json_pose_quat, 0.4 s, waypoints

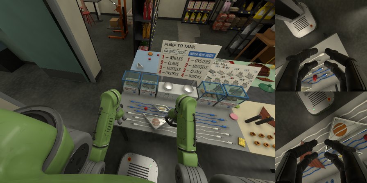R 410 -147 992, 0 -1 -100, 47 88 -1, 16, tips 18 -16 146, 18 16 147, -18 16 147, -18 -16 147. L 333 210 1022, 0 0 -100, 51 86 0, 16, tips 18 16 147, 18 -16 146, -18 -16 146, -18 16 146. Base. Camera 118 32 1663, 58 14 -80, 24 -97 1
{"right": {"position": [0.410, -0.147, 0.992], "rotation": [0.000, 0.244, 0.970, -0.003], "gripper": 0.016, "thumb": [0.018, -0.016, 0.146], "index": [0.018, 0.016, 0.147], "middle": [-0.018, 0.016, 0.147], "ring": [-0.018, -0.016, 0.147]}, "left": {"position": [0.333, 0.210, 1.022], "rotation": [0.002, 0.262, 0.965, -0.001], "gripper": 0.016, "thumb": [0.018, 0.016, 0.147], "index": [0.018, -0.016, 0.146], "middle": [-0.018, -0.016, 0.146], "ring": [-0.018, 0.016, 0.146]}, "base": [0.000, 0.000, 0.000]}

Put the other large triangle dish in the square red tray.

{"right": {"position": [0.463, -0.128, 0.963], "rotation": [0.004, 0.450, 0.893, 0.000], "gripper": 0.015}, "left": {"position": [0.333, 0.211, 1.022], "thumb": [0.019, 0.016, 0.146], "middle": [-0.018, -0.017, 0.146]}}
